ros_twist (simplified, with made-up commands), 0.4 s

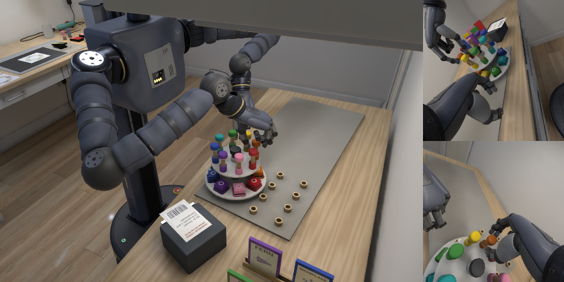R 504 -55 952, 2 5 -100, 72 69 5, 31, tips 14 24 124, 23 70 126, 6 69 125, -10 41 65, -21 39 59. L 372 65 876, 0 0 -100, -58 81 0, 41, tips 16 -19 124, 23 -74 125, 6 -75 125, -10 -41 66, -22 -38 59. Base. Camera 838 -717 1479, -49 66 -58, 82 57 -4

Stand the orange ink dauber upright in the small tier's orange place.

right_twist: {linear: {x: 0.003, y: 0.001, z: 0.023}, angular: {x: 0.00, y: 0.00, z: 0.00}}
right_gripper: {position: 0.031}
right_thumb: {thumb_x: 0.000, thumb_y: 0.000, thumb_z: 0.000}
right_index: {index_x: 0.000, index_y: 0.000, index_z: 0.000}
right_middle: {middle_x: 0.000, middle_y: 0.000, middle_z: 0.000}
right_ring: {ring_x: 0.000, ring_y: -0.002, ring_z: 0.002}
right_little: {little_x: 0.000, little_y: 0.000, little_z: 0.000}
left_twist: {linear: {x: 0.006, y: 0.013, z: 0.004}, angular: {x: 0.00, y: 0.00, z: 0.00}}
left_gripper: {position: 0.041}
left_thumb: {thumb_x: 0.000, thumb_y: 0.000, thumb_z: 0.000}
left_index: {index_x: 0.000, index_y: 0.000, index_z: 0.000}
left_middle: {middle_x: 0.000, middle_y: 0.000, middle_z: 0.000}
left_ring: {ring_x: 0.000, ring_y: 0.000, ring_z: 0.000}
left_little: {little_x: 0.000, little_y: 0.000, little_z: 0.000}
cmd_vel: {linear: {x: 0.000, y: 0.000}, angular: {z: 0.000}}
